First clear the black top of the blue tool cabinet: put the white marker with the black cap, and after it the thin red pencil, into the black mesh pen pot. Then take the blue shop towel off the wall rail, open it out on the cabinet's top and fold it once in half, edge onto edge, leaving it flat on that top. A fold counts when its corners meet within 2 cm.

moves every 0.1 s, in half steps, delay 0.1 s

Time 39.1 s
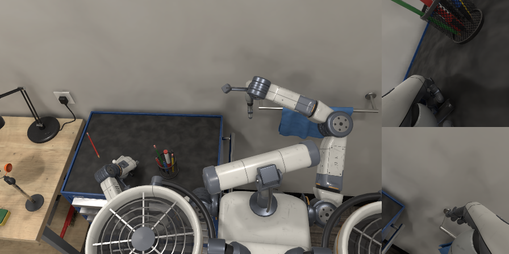C553 R534734448500600500511500599096t515488623i521606624m504606625r487607622l472604602e592707399 L402812422479596518438501422016t517475606i517431607m506456574r490460566l478461559e428774341

Lt500498500i500504501
Li500504501
Lt500498501i500504501
Lt500497501i500504501
Lt500497500i500504501
Lt501497500i501504501
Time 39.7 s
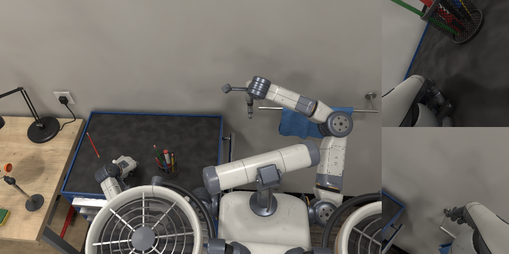C553 R534734448500600500511500599096t515488623i521606624m504606625r487607622l472604602e592707399 L402811422479596518438501422010t517471607i518436607m506456574r490460566l478461559e428774341

Lt501497500i501505501
Lt500497500
Lt500501500i499500500
Lt500498498i500503498m500500499r500500499l501500499
L497508497t501493496i501507496m500500497r500500497l501500497
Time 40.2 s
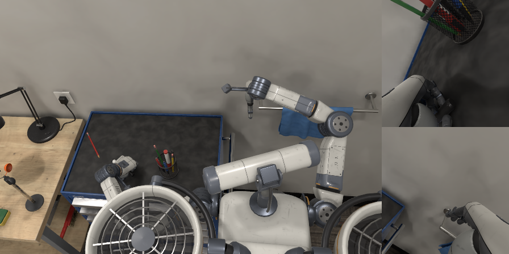C553 R534734448500600500511500599096t515488623i521606624m504606625r487607622l472604602e592707399 L402812422479596518438501422007t517469606i518439607m506456574r490460566l479461559e428774341

Lt502490496i502509496
Lt501492497m500500497r500500497
Lt501491497i502510497m500500497r500500497l500500498
L500504497m500500497l500500498
L500498497t501491496m500500497r500500497l500499498
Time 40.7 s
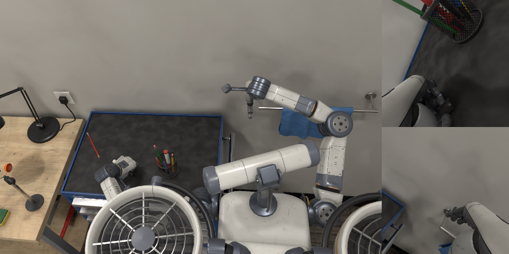C553 R534734448500600500511500599096t515488623i521606624m504606625r487607622l472604602e592707399 L402812422479596518438501422004t518467606i519440607m506456569r491460562l479461555e428774341

L500488497499500499500m500500497r500500497l501499498
L499472499499498496500
L500458500499494493500t500494498i500507497m500500497r500499497l500499498
L503448500499486484500t500497499i500504498m500500497l500500498e489480503
L506440500496478476500l499500498
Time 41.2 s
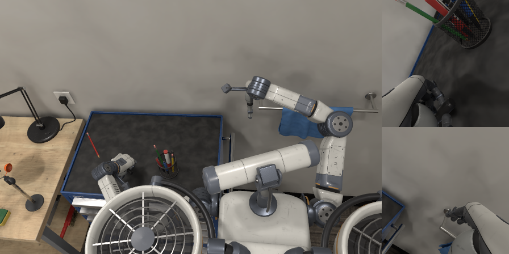C553 R534734448500600500511500599096t515488623i521606624m504606625r487607622l472604602e592707399 L403802422486598515444505417005t518467606i518440608m506456564r491459557l479459552e426771342

L511432497497472467500m500499498r499499499l500499499
L517426498497466459500i501505497
L526420495498464455500
L534414492500462450500r500499499
L546412490500464450500i501506498
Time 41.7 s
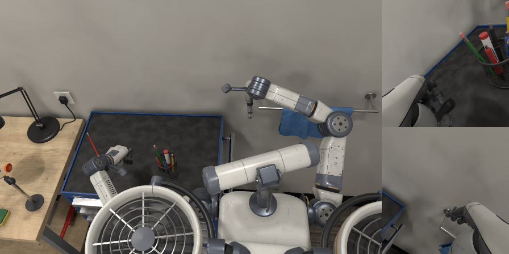C553 R534734448501600500511500599096t515488623i521606624m504606625r487607622l472604602e592707399 L410782420518598513475517405005t518468606i519440607m506455563r490458557l478458551e425769343

L555412489501468452500t501495497i501506497r500499499e505502487
L565412488503470451500t501496498i501505498r500499499
L571416488503472451500t501495497i501506497
L577422488504474449500t500494497i501507496
L582428488506476448500t500493497i501509496
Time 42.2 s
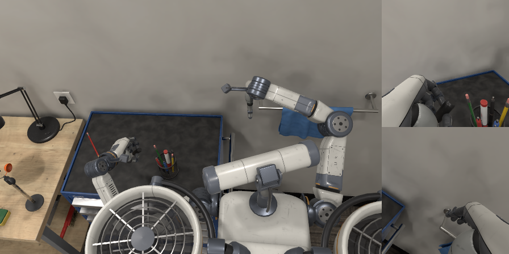C553 R534734448501600500511500599096t515488623i521606624m504606625r487607622l472604602e592707399 L429759417553581525511522403005t518467606i519440607m506455563r490457556l478458551e427772340

L582438491506478445500t500492496i501509495
L579448496504480444500t501491496i502510495e520526481
L565462502504484444500
L555474506506486445500
L538486508504490452500
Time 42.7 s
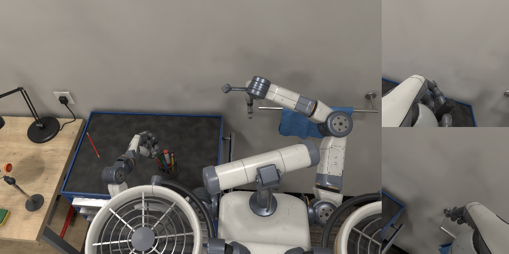C553 R534734448501600500511500599096t515488623i521606624m504606625r487607622l472604602e592707399 L449745417580545539538513408005t518467606i519440607m506455563r490457556l478458551e433780335

L525494509504494460500t500494497i500507496
L511498506503496477500t500497499i499504498
L503500503
L500500500500500500500i501505498
hold
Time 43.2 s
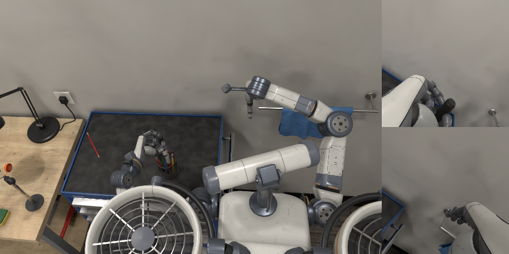C553 R534734448501600500511500599096t515488623i521606624m504606625r487607622l472604602e592707399 L453743418586529543543507410005t518468607i518440607m506455563r490457556l478458551e436784334

L500504500
L504520502500504503500
L507538504500506506500
L508554506498506507500
L506562506498504507500
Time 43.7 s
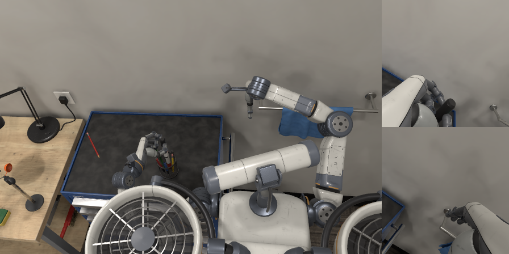C553 R534734448501600500511500599096t515488623i521606624m504606625r487607622l472604602e592707399 L454750419586532539539508408005t518468607i518440608m506455563r490457556l478458551e439786333

L501568504
L497568503500502503500
L496566504
L494558503499500501500t501496498
L494548503t501495497i501507497
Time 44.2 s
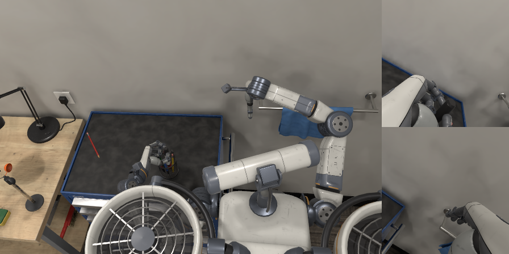C553 R534734448501600500511500599096t515488623i521606624m504606625r487607622l472604602e592707399 L454769420586534538538508408005t518468607i518440608m506455563r490457556l479458551e448793330

L496540501t501496498i501506498
L499520501t500497498i501505498
L500506500
hold
hold
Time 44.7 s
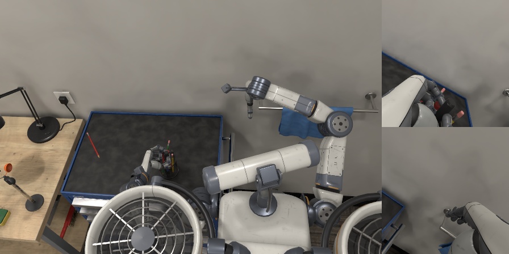C553 R534734448501600500511500599096t515488623i521606624m504606625r487607622l472604602e592707399 L453773420586535538538508408005t518468606i519440608m506455563r490457556l479458551e450794330

hold
L500500500t500499499i500502499
Lt500501500i500499500
Lt500503501i500498500
Lt500505500i500496500
Lt500505501i500496500
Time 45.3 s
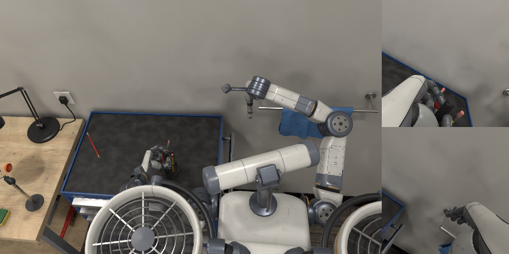C553 R534734448501600500511500599096t515488623i521606624m504606625r487607622l472604602e592707399 L453773420586535538538508408011t518471607i518436608m506455563r490457556l479458551e450794330

Lt500502500m500500502r500501501l500501501
Li499498500m500501506r500501502l500500503
Lm500502507r500502506l500501503
Lt499500499m500501507r500501504l500502506
Lm500500506r500502504
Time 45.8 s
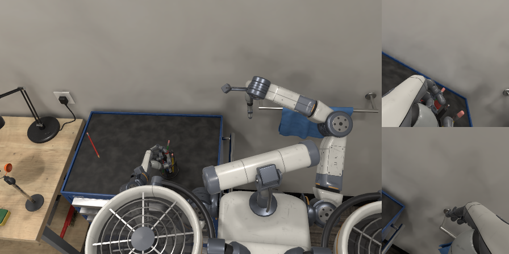C553 R534734448501600500511500599096t515488623i521606624m504606625r487607622l472604602e592707399 L453773420586535538538508408012t518473607i517434608m506457570r490459560l478460555e450794330

L496490498r500502503l500500503
L492474494r500501503l501500502
L480466491500496500500
L468464492500492503500r500500502
L453478497500486506500r500500502l500500501
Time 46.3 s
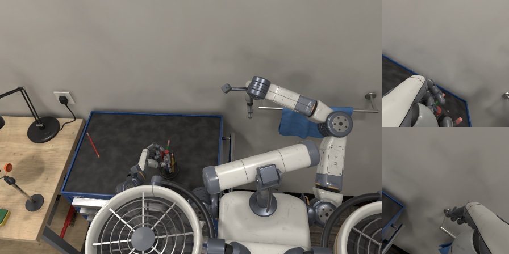C553 R534734448500600500511500599096t515488623i521606624m504606625r487607622l472604602e592707399 L449767419584535541541508409013t517473606i517434608m506456574r490461564l479461559e447792330

L440496504498478510500e486486491
L428516514497468514500r500499501
L419532525495458515500
L416546533495454515500
L416552539494454514500
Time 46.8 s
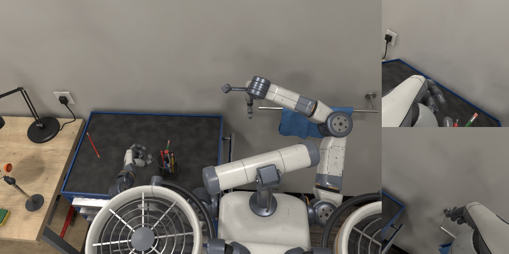C553 R534734448500600500511500599096t515488623i521606624m504606625r487607622l472604602e592707399 L428773425563546563565512425013t517473606i517433608m506456574r490460566l479460560e445790329

L411554543491454511500
L408554546491454508500
L405554546490454507500
L404552544486456505500
L404546541483456502500
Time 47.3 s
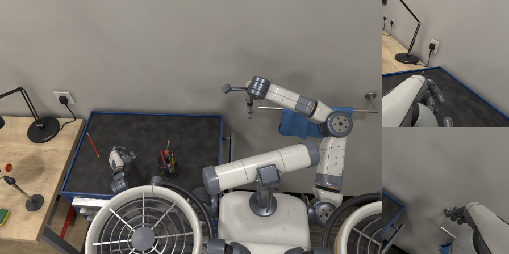C553 R534734448501600500511500599096t515488623i521606624m504606625r487607622l472604602e592707399 L402788437530557576589512456013t517473606i517433608m506456574r490460566l479460560e443791337

L401542538480456499500
L399536536475454497500
L403530531469454496500
L409522523462456495500
L419514516456458492500
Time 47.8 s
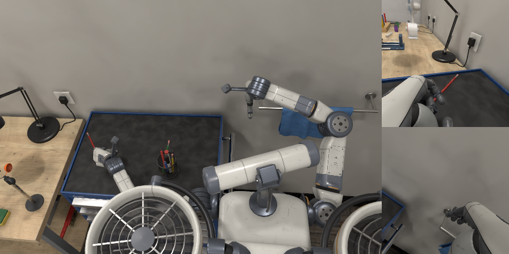C553 R534734448501600500511500599096t515488623i521606624m504606625r487607622l472604602e592707399 L374798447501578562600502495013t517473606i517433608m506456574r490460566l479460560e434785358

L435508510456464492500
L453504503459470495500
L466504499462476495500
L473504498466480493500
L482506498469484494500
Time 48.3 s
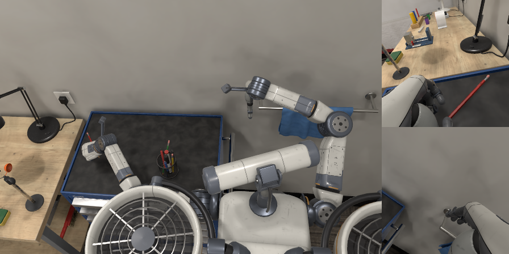C553 R534734448501600500511500599096t515488623i521606624m504606625r487607622l472604602e592707399 L363800447495595530598499518013t517473606i517433608m506456574r490460566l479460560e429767379

L492504500480490497500
L499500501492496500500
hold
hold
L499500501
hold
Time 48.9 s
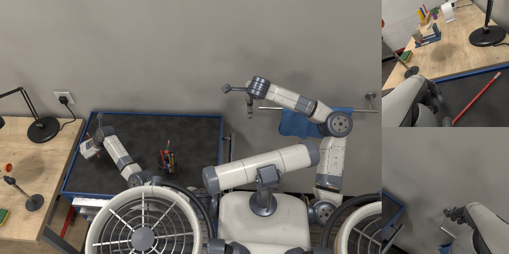C553 R534734448501600500511500599096t515488623i521606624m504606625r487607622l472604602e592707399 L362801446495597524598500521013t517473606i517433608m506456574r490460566l479460560e431763386

L501502501
L501514504500502500500
L501526507
L501534510
L503536509
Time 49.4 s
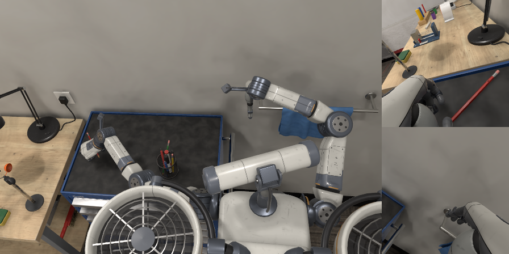C553 R534734448501600500511500599096t515488623i521606624m504606625r487607622l472604602e592707399 L362805447495597524598500520013t517473606i517433608m506456574r490460566l479460560e432764387

L501534507500502500500
L501530504
L500524503
L500518500
L500510500
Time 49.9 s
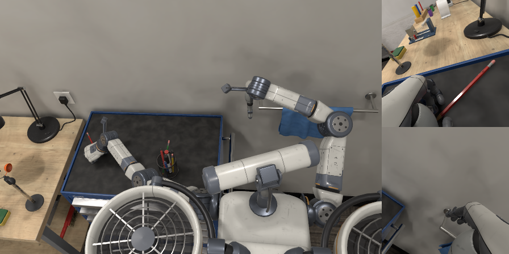C553 R534734448500600500511500599096t515488623i521606624m504606625r487607622l472604602e592707399 L362812449495597524598500519012t517473606i517434608m506456574r490460566l479460560e433765389

Lt500500501
hold
hold
Lt500496501i500505500
L500510500
hold
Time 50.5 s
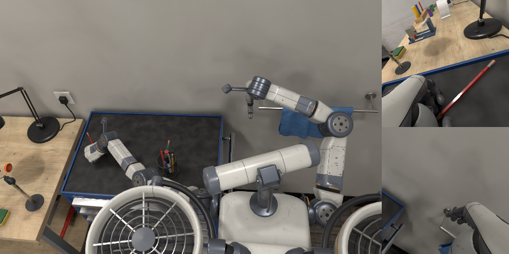C553 R535734448500600500511500599096t515488623i521606624m504606625r487607622l472604602e592707399 L363812449495597524598500519008t517470606i518438608m506456574r490460566l479460560e433765389

Lt500497500i500505500
Li501505500
Lt500497500
Lt500497501i501504501
Lt500497501i500504501
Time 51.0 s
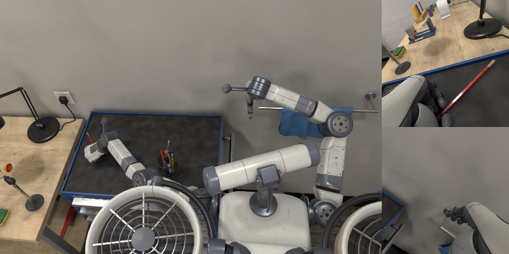C553 R534734448500600500511500599096t515488623i521606624m504606625r487607622l472604602e592707399 L362812449495597524598500519003t518467605i519443607m506456574r490460566l479460560e433765389

Lt500496501i500504501
Li500505500
Lt500501500i500501500
Lt500497498i501504497m500500499r500500499l500500499
Lt501492496i502508495m500500497r500500497l500500497
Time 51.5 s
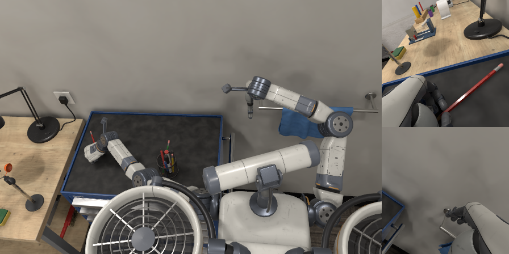C553 R534734448500600500511500599096t515488623i521606624m504606625r487607622l472604602e592707399 L362812449495597524598501519000t518465606i519446607m506456574r490460566l479460559e433765389

Lt501489495i502509494l501500497
Lm500500497r500500497
Lt501489496i501510495m500500497r500500497l501499498
Lm500500497l500500498
Lm500500497r500500497l500500498
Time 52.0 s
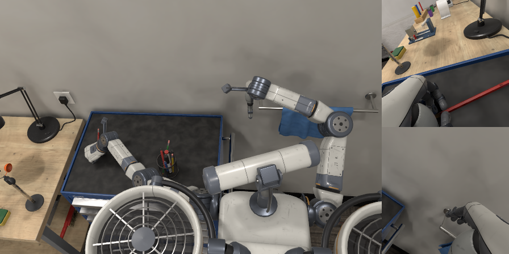C553 R534734448500600500511500599096t515488623i521606624m504606625r487607622l472604602e592707399 L362812449495597524598501519000t518464605i519447607m507456569r491460561l479460555e433765389

Lt501490495i502510494m500500497r500500497l500500498
hold
Lm500500497r499499498l500499498
hold
hold
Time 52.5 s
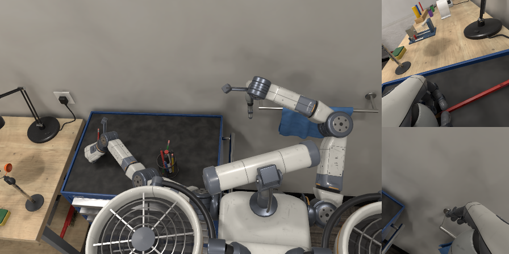C553 R534734448500600500511500599096t515488623i521606624m504606625r487607622l472604602e592707399 L363812449495597524598501519000t518464605i520447607m507456564r490459558l478459552e433765389

Lm500499498r500499498l500499498
hold
hold
Lr500498499
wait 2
L500504500
L501496499
L503486497
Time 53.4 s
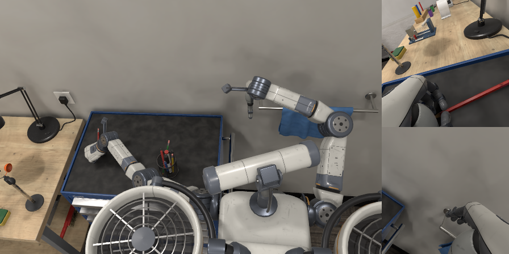C553 R534734448500600500511500599096t515488623i521606624m504606625r487607622l472604602e592707399 L363812449495597524598500519000t518464605i520447607m507455563r490457556l478458551e433765389

L504474496t501492496i501509495
L507466493t501495498i500505497
L510464493t501496498i500504497e486496477
L512466492
L509470492
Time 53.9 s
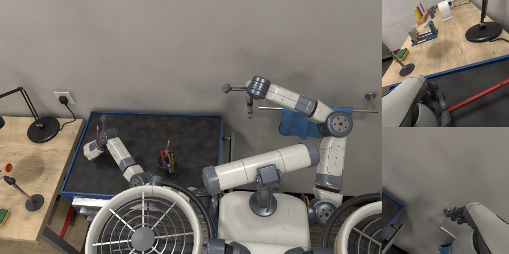C553 R534734448501600500511500599096t515488623i521606624m504606625r487607622l472604602e592707399 L364805447495597524598500519000t518464606i519447608m507455563r490457556l478458551e430765384

L506482494
hold
hold
hold
L504484504493512507500
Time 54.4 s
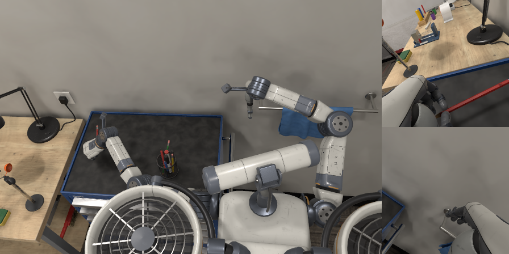C553 R534734448501600500511500599096t515488623i521606624m504606625r487607622l472604602e592707399 L365801446495597524598500519000t518464606i519447608m507455563r490457556l478458551e430765383

L510466504487526515500
L516448502484538521500
L521436502481544524500
L530424502481550526500
L540418501484552526500t502495498i501506497
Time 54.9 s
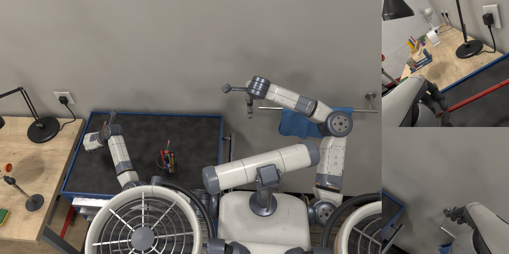C553 R534734448500600500511500599096t515488623i521606624m504606625r487607622l472604602e592707399 L370787447482597513596520483000t518464606i519447608m507455563r490457556l478458551e425762373

L550412500487556529500t502494497i501507496e487498452
L557410496488556528500t501493496i501508495e498518463
L562410490491556528500t502491496i502509495e502524468
L568410485494556528500t501490495i502510494e504522472
L571414479495556530500i502510493
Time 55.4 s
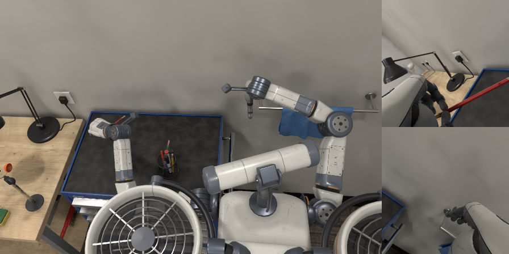C553 R534734448500600500511500599096t515488623i521606624m504606625r487607622l472604602e592707399 L387760444462590521561542433000t518464606i519447608m507455562r490457556l478458551e423765363

L576420478496554528500t502488495i503511493
L578426475498554530500
L580432474499556531500
L579440472502556531500
L576448472502554531500
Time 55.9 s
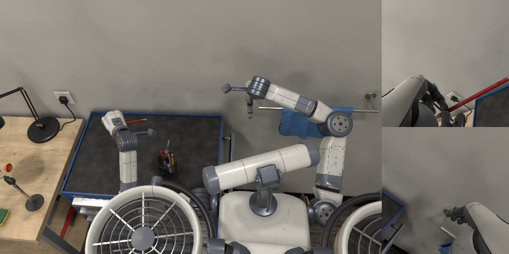C553 R534734448501600500511500599096t515488623i521606624m504606625r487607622l472604602e592707399 L405742439453578541513552415000t518463606i519447609m507455562r490457556l478458551e425770360

L576454472502554531500
L573462472503554533500
L567470472505552534500
L563476473505554534500
L556482477503552535500
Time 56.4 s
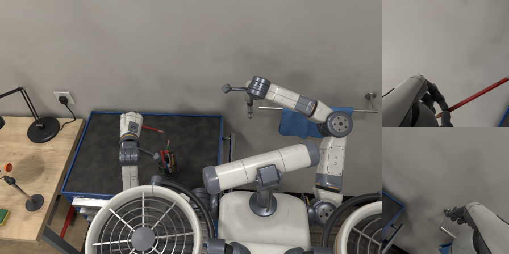C553 R534734448501600500511500599096t515488623i521606624m504606625r487607622l472604602e592707399 L425731431457561567454549426000t518463606i519447609m507455562r490457556l478458551e427774360

L547488483505550537500
L537496487506550538500
L529504489506548538500
L521508493506546538500t502489494i503512491
L514510498506542536500
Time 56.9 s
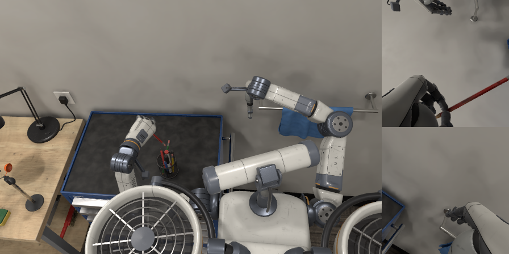C553 R534734448501600500511500599096t515488623i521606624m504606625r487607622l472604602e592707399 L435730428473543586413527459000t518463606i519447609m507455562r490457556l478458551e428776361

L508512500505536531500
L504510502504530527500t501491495i502511492
L501506501501516516500t501495497i502508495
Lt501496498i501506496
L500500500500500500500i500507495
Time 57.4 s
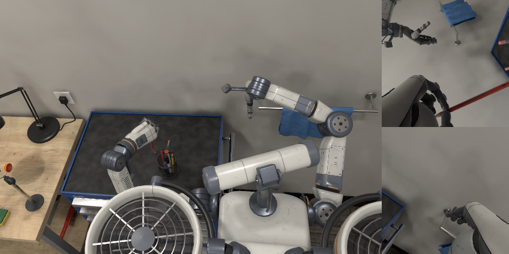C553 R534734448500600500511500599096t515488623i521606624m504606625r487607622l472604602e592707399 L437732429484535592403510480000t518464606i521447609m507455563r490457556l478458551e428775362

hold
L501502499503502500500i501506496
L511510495510510502500e514524495
L520520489520516503500e528544495
L523534486523520503500
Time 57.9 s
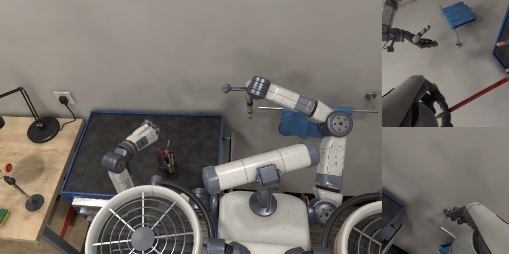C553 R534734448501600500511500599096t515488623i521606624m504606625r487607622l472604602e592707399 L440734427490528595401511487000t518464606i519447608m507455563r490457556l478458551e431780361

L523546486523522503500
L519556491520518503500
L513562496513512502500t501494498
L506564500506506500500t501495498
L501566501
